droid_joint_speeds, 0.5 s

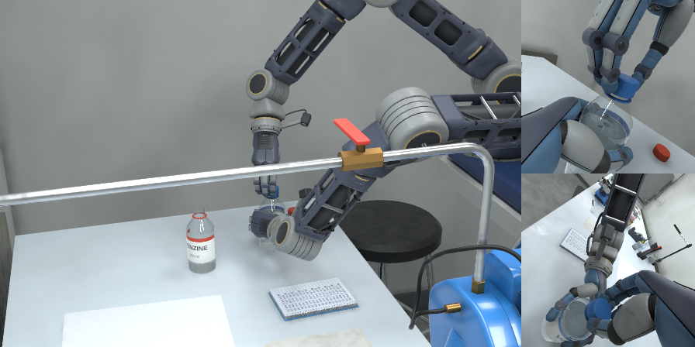R joints 12 45 1 95 52 48 -121, 728 -135 138, -1 0 -100, 34 94 0, 22, tips 13 21 104, 17 57 106, 3 55 105, -11 49 102. L joints 9 78 27 81 74 50 -74, 715 -152 61, -51 -79 -34, -84 54 0, 33, tips 15 -16 103, 19 -61 104, 4 -63 105, -10 -69 102. Torso joints 580. Camera 1086 1294 787, -21 -90 -38, -97 24 -2

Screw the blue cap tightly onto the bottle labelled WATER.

[0.01, -0.04, 0.02, 0.08, 0.10, -0.12, 0.03, 0.91, 0.000, 0.000, 0.000, 0.000, 0.000, 0.000, 0.000, 0.000, 0.000, 0.000, 0.000, 0.000, 0.00, 0.00, 0.00, 0.00, 0.00, 0.00, 0.00, 0.77, -0.002, 0.000, 0.000, 0.000, 0.000, 0.000, 0.000, 0.000, 0.000, 0.000, 0.000, 0.000, 0.000]
